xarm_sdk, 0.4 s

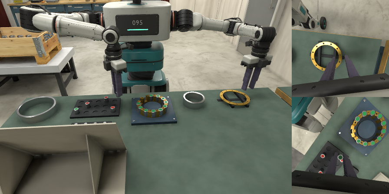R 341 -98 956, 0 0 -100, 85 53 0, 21. L 277 546 928, 0 0 -100, -28 96 0, 34. Base. Camera 1078 24 1405, -84 1 -55, 2 100 -2
right.set_servo_cartesian([340.6, -97.5, 956.5, -179.9, 0.2, 121.7])
right.set_gripper_position(138)
left.set_servo_cartesian([276.7, 545.8, 927.6, -179.8, 0.0, -163.6])
left.set_gripper_position(226)
base.move(0.0, 0.0, 0.0)

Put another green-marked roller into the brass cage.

right.set_servo_cartesian([320.3, -15.7, 957.4, -180.1, -0.2, 121.7])
right.set_gripper_position(0)
